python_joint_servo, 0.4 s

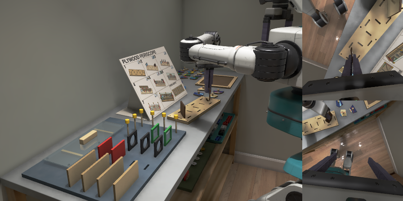R joints 112 40 -68 111 -59 115 -98, 336 -163 295, 0 0 -100, 0 -100 0, 128. L joints 90 12 -87 71 -91 92 -143, 534 44 74, 1 0 -100, 36 93 1, 5. Torso joints 254. Base. Camera -465 907 483, 83 -45 -34, -48 -88 -2
right.servo_j([1.949, 0.694, -1.192, 1.937, -1.029, 2.007, -1.718])
right.gripper.move(0.128)
left.servo_j([1.573, 0.216, -1.525, 1.234, -1.593, 1.612, -2.494])
left.gripper.move(0.005)
torso.move(0.254)
base.move(0.000, 0.000, 0.000)

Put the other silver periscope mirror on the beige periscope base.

left.servo_j([1.553, 0.217, -1.535, 1.235, -1.606, 1.591, -2.495])
left.gripper.move(0.000)
